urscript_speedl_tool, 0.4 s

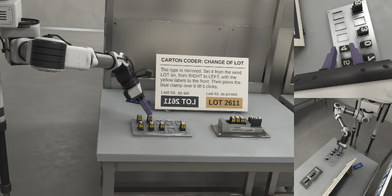R 41 507 1244, 57 82 5, 9 -1 -100, 34. Base. Camera 571, 2 34 94, 100 -7 0

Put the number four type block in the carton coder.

speedl(in_tool([-0.024, 0.002, 0.035, 0.01, 0.00, -0.02]), a=5)
rq_move(177)
set_base([0.000, 0.000, 0.000])
